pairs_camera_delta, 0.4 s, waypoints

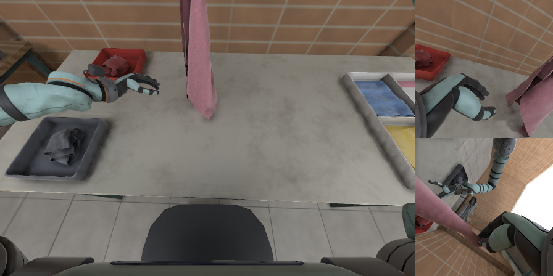R -33 -311 202, -61 -50 61, -77 57 -30, 0, tips 8 39 102, 15 45 105, 4 43 105. L -165 -158 446, 88 16 44, 17 78 -61, 25, tips 13 -22 104, 18 -59 105, 3 -59 105. Base. Head 0 49. Camera 451, 0 -46 -89

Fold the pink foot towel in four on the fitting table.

R: position x=+0 y=+0 z=+0 rotation rx=+0.0 ry=+0.2 rz=+0.3 thumb thumb_x=+7 thumb_y=+17 thumb_z=-8 index index_x=+2 index_y=-14 index_z=-7 middle middle_x=+0 middle_y=-5 middle_z=-3 | L: position x=+42 y=+4 z=+28 rotation rx=-2.1 ry=+0.9 rz=-5.6 grip=+2 thumb thumb_x=+0 thumb_y=+2 thumb_z=+0 index index_x=+0 index_y=+0 index_z=-1 middle middle_x=+0 middle_y=-1 middle_z=+0 | base forward=+0 left=+0 turn_left=+0.0 | head pan=-0.4 tilt=+0.1
